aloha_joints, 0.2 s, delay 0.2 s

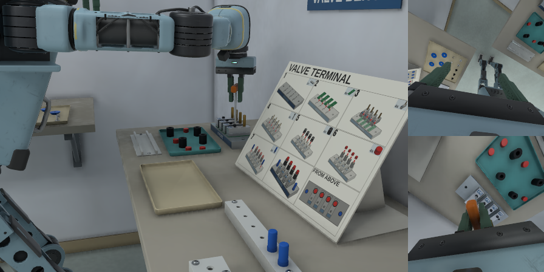R joints 109 26 -85 69 -95 92 -2, 612 -189 142, 0 0 -100, -70 72 -1, 15. L joints 10 127 45 121 -45 92 -129, 330 279 391, 0 0 -100, 0 -100 0, 110. Torso joints 443. Base. Camera -84 -1206 381, 48 83 -28, 87 -50 -1
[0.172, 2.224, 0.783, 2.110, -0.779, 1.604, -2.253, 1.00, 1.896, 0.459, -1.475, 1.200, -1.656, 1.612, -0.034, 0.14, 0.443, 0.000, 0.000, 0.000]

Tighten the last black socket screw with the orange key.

[0.172, 2.224, 0.783, 2.110, -0.779, 1.604, -2.253, 1.00, 1.901, 0.459, -1.486, 1.203, -1.643, 1.609, -0.999, 0.00, 0.443, 0.000, 0.000, 0.000]
